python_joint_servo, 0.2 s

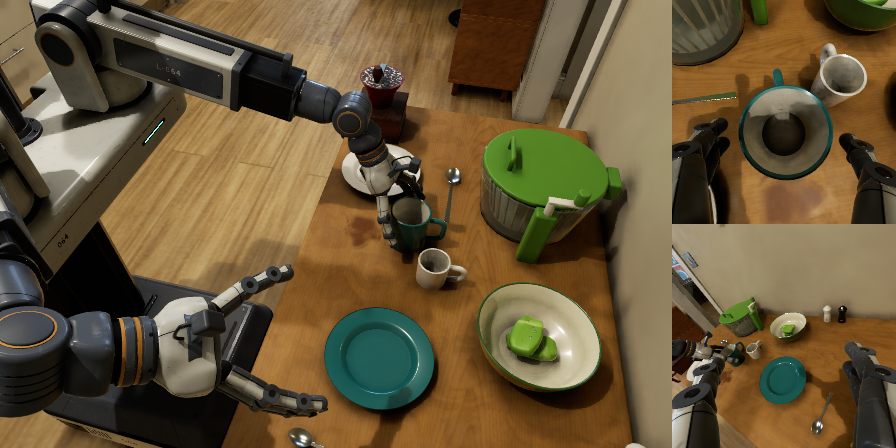R joints 35 95 5 61 -75 29, 577 -284 319, 73 52 -44, 46 -85 -24, 126, tips 0 -75 146, 12 74 147, -12 74 147. L joints 1 78 75 8 -48 75, 654 154 70, 49 -9 -87, -19 -98 0, 122, tips 0 70 145, 12 -69 147, -12 -69 147. Torso joints 630. Camera 685 -513 781, -17 64 -75, 97 25 0
right.servo_j([0.606, 1.660, 0.005, 1.067, -1.305, 0.511])
right.gripper.move(0.126)
right.move_thumb(0.000, -0.075, 0.146)
right.move_index(0.012, 0.074, 0.147)
right.move_middle(-0.012, 0.074, 0.147)
left.servo_j([0.015, 1.353, 0.075, 0.136, -0.846, 1.303])
left.gripper.move(0.122)
left.move_thumb(0.000, 0.070, 0.145)
left.move_index(0.012, -0.069, 0.147)
left.move_middle(-0.012, -0.069, 0.147)
torso.move(0.630)

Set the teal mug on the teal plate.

left.servo_j([0.014, 1.348, 0.079, 0.136, -0.840, 1.304])
left.gripper.move(0.106)
left.move_thumb(0.000, 0.059, 0.145)
left.move_index(0.012, -0.060, 0.147)
left.move_middle(-0.012, -0.060, 0.147)
